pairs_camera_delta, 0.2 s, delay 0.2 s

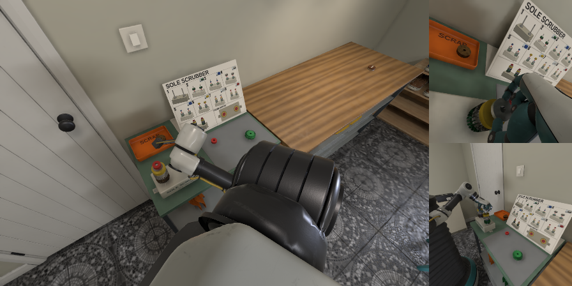R -98 26 721, 0 61 79, -18 -78 60, 19, tips 17 23 106, 17 71 107, 6 45 62, -10 43 56, -22 42 51. Base. Head -57 52. Camera 750, 0 -61 -79

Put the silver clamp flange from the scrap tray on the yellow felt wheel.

position x=+1 y=+6 z=+6 grip=-15 thumb thumb_x=+0 thumb_y=+6 thumb_z=-2 index index_x=+1 index_y=-7 index_z=-2 middle middle_x=+0 middle_y=+0 middle_z=+0 ring ring_x=+0 ring_y=-1 ring_z=+0 little little_x=+1 little_y=+0 little_z=+0 | base forward=+0 left=+0 turn_left=+0.0 | head pan=+0.2 tilt=+0.0
